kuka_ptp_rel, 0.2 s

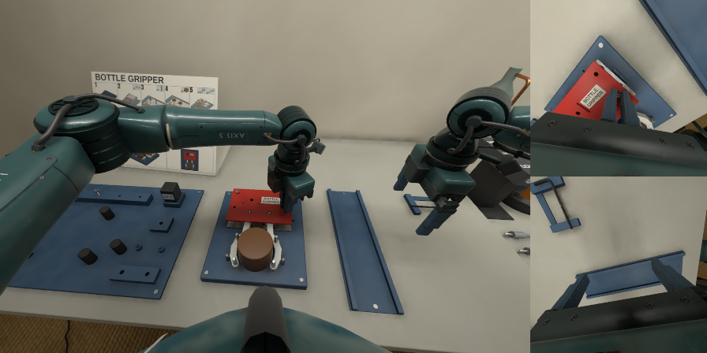R joints 94 69 -89 115 -87 93 -39, 401 -310 937, 0 0 -100, -100 9 0, 110. L joints 93 5 -97 84 -87 84 -165, 438 -51 891, 0 0 -100, -89 -45 0, 8. Torso joints 344. Base. Head 0 42. Camera 113 0 1279, 74 0 -67, 0 -100 0

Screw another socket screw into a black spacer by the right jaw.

R: PTP_REL {A1 -0.01, A2 -0.02, A3 -0.01, A4 -0.05, A5 0.00, A6 -0.01, A7 -0.03}
L: PTP_REL {A1 -0.04, A2 -0.04, A3 -0.03, A4 -0.10, A5 -0.01, A6 -0.02, A7 -0.10}
L: GRIP(23.5)
